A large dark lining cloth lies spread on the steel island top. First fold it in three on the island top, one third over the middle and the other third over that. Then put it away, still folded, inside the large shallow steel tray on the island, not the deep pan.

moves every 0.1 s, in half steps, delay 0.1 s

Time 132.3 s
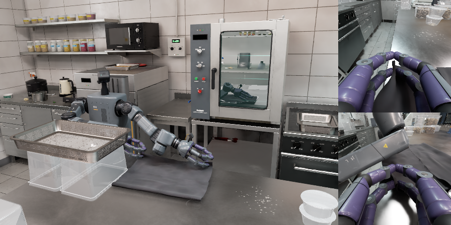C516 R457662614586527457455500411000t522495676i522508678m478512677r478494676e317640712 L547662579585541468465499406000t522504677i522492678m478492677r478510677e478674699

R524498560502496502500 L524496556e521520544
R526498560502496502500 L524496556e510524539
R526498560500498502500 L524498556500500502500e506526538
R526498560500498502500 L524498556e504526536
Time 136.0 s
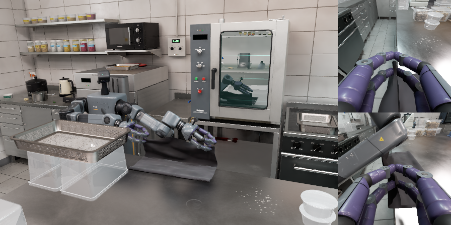C516 R459644620585529456454500411000t522495676i522508678m478512677r478494676e314633712 L551644585581546464459501409000t522504677i522492678m478492677r478510677e487665704

R463536429498510496500 L467536429498506500500
R468544441498510496500 L468544439
R471544453498510498500 L473546451498506502500
R476544462500510500500e506520503 L478546462
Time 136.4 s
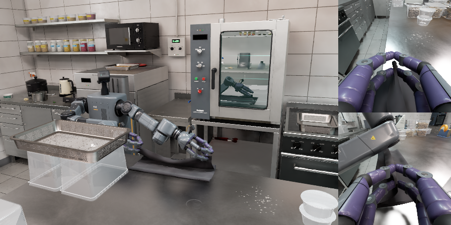C516 R452652606582526450448500415000t522495676i522508678m478512677r478494676e316638712 L545652571580547462457501410000t522504677i522492678m478492677r478510677e482661696

R481542470500510500500e508516501 L481544470500504500500
R486534479e506518501 L486532479
R491520487500504500500e506520501 L491520487
R495508494e504512502 L495508494498502500500
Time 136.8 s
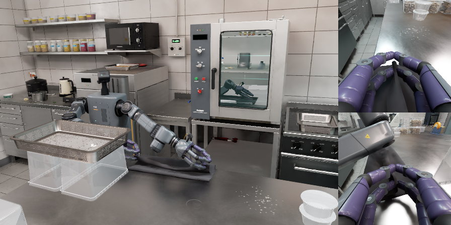C516 R448660599579526445443500418000t522495676i522508678m478512677r478494676e318642712 L542660565579547461455501411000t522504677i522492678m478492677r478510677e478663692

Re500502502
hold
R498498500 L498500500
hold
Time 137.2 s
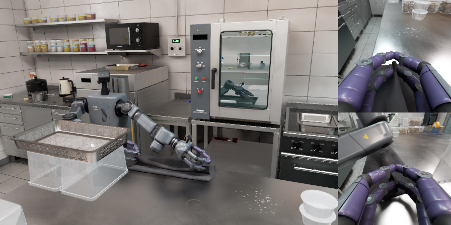C516 R447661599579527445443500418000t522495676i522508678m478512677r478494676e318644712 L541661565579547460455500411000t522504677i522492678m478492677r478510677e478664692

hold
hold
Rt500527484i500460475m500462478r500536477
Rt500529482i500457471m500459475r500540474
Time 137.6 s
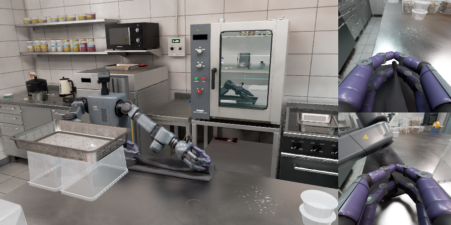C516 R447661599579527445443500418000t522495676i522508678m478512677r478494676e318644712 L541661565579547460455500411000t522504677i522492678m478492677r478510677e478664692

Rt500530482i500455470m500458474r500541473
Rt500531481r500541472
Rm500457473
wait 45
Rt500529482i500457471m500459475r500539474
Rt500517490i500471483m500471485r500526485
Rt500501497i500493495m500490496r500505496
Rt500493499i500504498m500500499r500494499
Rt500494500i500505499r500494499
Rr500495500
hold
